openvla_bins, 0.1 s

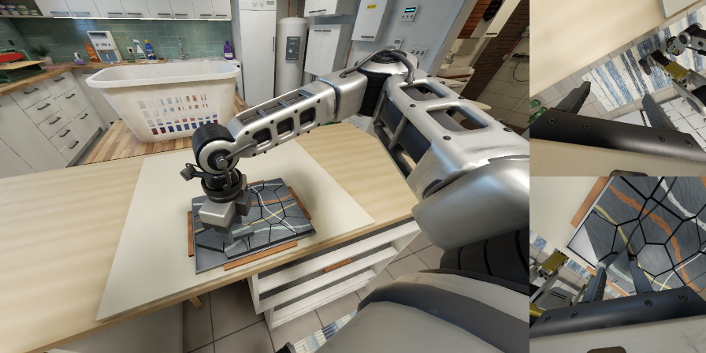R -71 118 397, 1 77 64, 24 -63 74, 42. L -419 249 165, 0 76 65, 93 23 -27, 92. Base. Head -29 40. Camera 412, 0 -77 -64

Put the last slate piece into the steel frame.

116 135 121 128 128 128 72 128 128 128 128 128 128 213 128 128 128 128 128
